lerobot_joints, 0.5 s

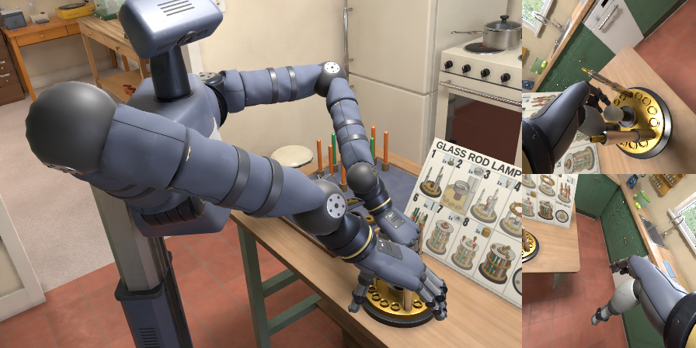R joints 7 135 -21 133 87 -23 49, 414 -372 340, 0 0 -100, 100 0 0, 96, tips 15 -12 123, 21 106 124, 4 106 125, -13 107 122, -28 104 102. L joints 88 21 -118 102 -140 40 -124, 505 -20 114, 11 8 -99, -61 79 0, 27, tips 15 -18 124, 15 -76 125, 7 -44 74, -10 -40 66, -21 -39 60. Torso joints 779. Base. Camera 287 -917 892, -8 87 -49, 99 3 -11
{"right_j1.pos": 6.7, "right_j2.pos": 134.7, "right_j3.pos": -21.2, "right_j4.pos": 132.6, "right_j5.pos": 86.8, "right_j6.pos": -23.0, "right_j7.pos": 48.9, "right_grip.pos": 100, "right_thumb_x.pos": 14.9, "right_thumb_y.pos": -11.9, "right_thumb_z.pos": 123.1, "right_index_x.pos": 21.1, "right_index_y.pos": 105.6, "right_index_z.pos": 124.2, "right_middle_x.pos": 3.9, "right_middle_y.pos": 106.2, "right_middle_z.pos": 125.3, "right_ring_x.pos": -12.6, "right_ring_y.pos": 106.7, "right_ring_z.pos": 121.6, "right_little_x.pos": -28.2, "right_little_y.pos": 104.4, "right_little_z.pos": 102.2, "left_j1.pos": 87.7, "left_j2.pos": 20.5, "left_j3.pos": -118.5, "left_j4.pos": 102.1, "left_j5.pos": -139.6, "left_j6.pos": 39.6, "left_j7.pos": -124.0, "left_grip.pos": 28, "left_thumb_x.pos": 14.7, "left_thumb_y.pos": -17.6, "left_thumb_z.pos": 124.4, "left_index_x.pos": 15.2, "left_index_y.pos": -75.6, "left_index_z.pos": 125.3, "left_middle_x.pos": 6.7, "left_middle_y.pos": -43.9, "left_middle_z.pos": 73.9, "left_ring_x.pos": -10.1, "left_ring_y.pos": -40.0, "left_ring_z.pos": 65.8, "left_little_x.pos": -21.4, "left_little_y.pos": -38.8, "left_little_z.pos": 59.7, "t1.pos": 779.3, "forward.pos": 0.0, "left.pos": 0.0, "turn_left.pos": 0.0}

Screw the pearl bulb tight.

{"right_j1.pos": 6.7, "right_j2.pos": 134.7, "right_j3.pos": -21.2, "right_j4.pos": 132.6, "right_j5.pos": 86.8, "right_j6.pos": -23.0, "right_j7.pos": 48.9, "right_grip.pos": 100, "right_thumb_x.pos": 14.9, "right_thumb_y.pos": -11.9, "right_thumb_z.pos": 123.1, "right_index_x.pos": 21.1, "right_index_y.pos": 105.6, "right_index_z.pos": 124.3, "right_middle_x.pos": 3.9, "right_middle_y.pos": 106.2, "right_middle_z.pos": 125.3, "right_ring_x.pos": -12.6, "right_ring_y.pos": 106.7, "right_ring_z.pos": 121.6, "right_little_x.pos": -28.2, "right_little_y.pos": 104.3, "right_little_z.pos": 102.2, "left_j1.pos": 83.0, "left_j2.pos": 17.4, "left_j3.pos": -113.0, "left_j4.pos": 103.1, "left_j5.pos": -144.7, "left_j6.pos": 60.0, "left_j7.pos": -105.4, "left_grip.pos": 29, "left_thumb_x.pos": 14.3, "left_thumb_y.pos": -17.5, "left_thumb_z.pos": 124.4, "left_index_x.pos": 15.3, "left_index_y.pos": -75.4, "left_index_z.pos": 125.3, "left_middle_x.pos": 6.7, "left_middle_y.pos": -44.0, "left_middle_z.pos": 74.0, "left_ring_x.pos": -10.1, "left_ring_y.pos": -39.9, "left_ring_z.pos": 65.7, "left_little_x.pos": -21.2, "left_little_y.pos": -38.7, "left_little_z.pos": 59.8, "t1.pos": 779.3, "forward.pos": 0.0, "left.pos": 0.0, "turn_left.pos": 0.0}
